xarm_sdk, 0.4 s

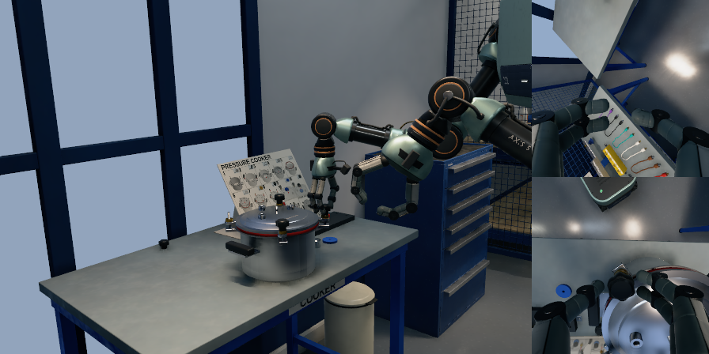R 562 -191 190, 0 0 -100, 46 89 0, 41, tips 0 -30 146, 12 28 147, -12 29 147. L 437 282 319, 58 0 -81, -81 0 -58, 25, tips 0 22 130, 12 -20 131, -12 -20 130. Base. Camera 438 1131 556, 21 -96 -20, -98 -21 -4
right.set_servo_cartesian([561.5, -190.7, 190.1, 179.8, 0.2, 152.5])
right.set_gripper_position(278)
right.move_thumb(0.0, -29.7, 145.7)
right.move_index(11.5, 28.4, 146.8)
right.move_middle(-11.5, 28.8, 147.0)
left.set_servo_cartesian([437.3, 281.9, 319.2, -144.5, -0.1, -90.2])
left.set_gripper_position(167)
left.move_thumb(0.0, 21.7, 129.9)
left.move_index(11.5, -20.4, 130.5)
left.move_middle(-11.5, -20.0, 130.1)
base.move(0.0, 0.0, 0.0)

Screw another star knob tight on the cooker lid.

right.set_servo_cartesian([563.1, -190.3, 189.3, 179.9, 0.1, 207.1])
right.set_gripper_position(279)
right.move_thumb(0.0, -29.8, 145.6)
right.move_middle(-11.5, 28.9, 146.9)
left.set_servo_cartesian([437.4, 281.7, 319.2, -144.5, -0.1, -90.2])
left.move_thumb(0.0, 22.4, 129.9)
left.move_index(11.5, -20.5, 130.4)
left.move_middle(-11.5, -20.1, 130.0)
base.move(0.0, 0.1, 0.0)
